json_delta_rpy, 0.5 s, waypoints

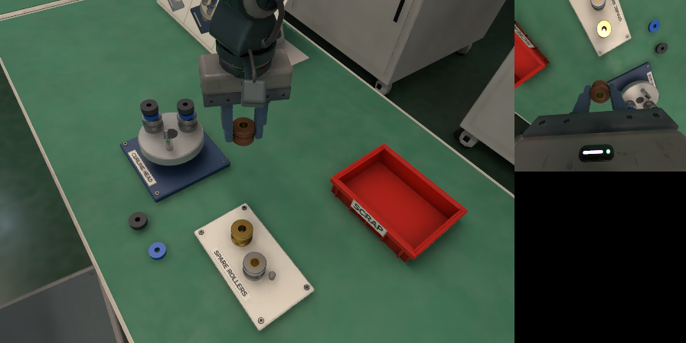R 580 -83 140, 1 1 -100, -95 30 0, 33. Base. Camera 398 -411 528, 33 51 -79, 87 -48 5

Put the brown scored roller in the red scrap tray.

{"arm": {"position": {"x": 153.9, "y": -119.8, "z": -45.2}, "rotation": {"roll": 2.5, "pitch": -3.5, "yaw": -32.5}, "grip": 0.25}, "base": {"forward": 0.1, "left": 0.0, "turn_left": 0.0}}
